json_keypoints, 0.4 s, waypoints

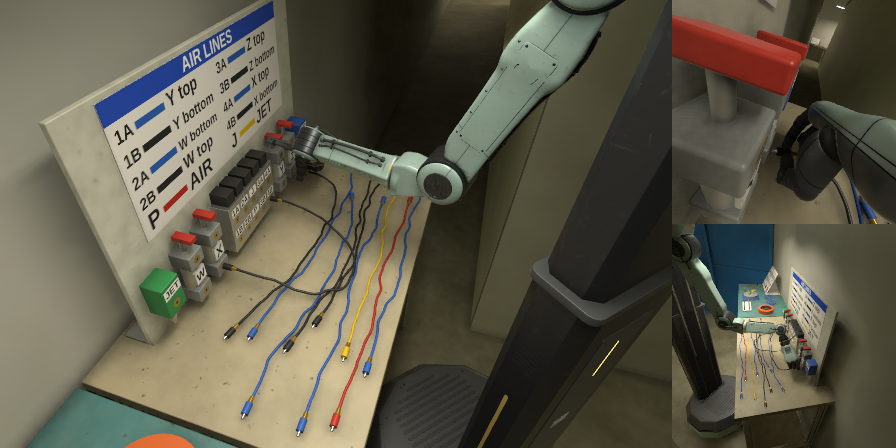R 665 183 37, 31 16 -94, 64 -77 8, 0, tips 18 46 127, 26 70 130, 8 54 76, -14 52 68. Base. Camera -316 602 762, 66 -36 -66, -48 -88 0
{"arm": {"points": [627.7, 163.4, 149.0, 658.9, 190.2, 35.8, 671.7, 174.8, 37.5], "thumb": [17.9, 45.9, 127.3], "index": [25.6, 69.9, 129.6], "middle": [8.2, 53.8, 75.8], "ring": [-13.7, 51.9, 67.5]}, "base": [0.0, 0.0, 0.000]}

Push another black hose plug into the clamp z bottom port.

{"arm": {"points": [629.8, 165.1, 148.0, 663.6, 195.8, 36.6, 676.9, 180.7, 38.3], "thumb": [23.3, 54.8, 123.4], "index": [25.5, 60.8, 125.8], "middle": [8.2, 54.7, 73.8], "ring": [-13.7, 51.6, 66.9]}, "base": [0.3, 0.0, 0.000]}
